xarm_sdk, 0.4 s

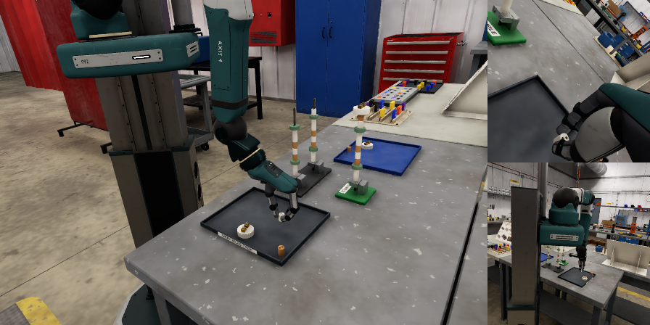R 269 404 46, 0 0 -100, 49 87 0, 7, tips 15 34 125, 21 56 126, 4 55 125. Base. Camera 899 351 473, -91 -4 -42, -1 100 -8
arm.set_servo_cartesian([269.4, 403.7, 45.7, 179.7, 0.1, 150.9])
arm.set_gripper_position(59)
arm.move_thumb(14.9, 34.0, 124.6)
arm.move_index(21.4, 56.3, 125.7)
arm.move_middle(3.9, 54.9, 125.0)
base.move(0.0, 0.0, 0.0)

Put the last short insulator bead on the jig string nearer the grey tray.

arm.set_servo_cartesian([269.5, 403.5, 104.0, 179.8, 0.1, 150.9])
arm.set_gripper_position(0)
arm.move_thumb(15.4, 39.2, 123.4)
arm.move_index(20.4, 51.5, 123.8)
arm.move_middle(4.0, 53.6, 124.3)
base.move(0.3, 0.0, 0.0)
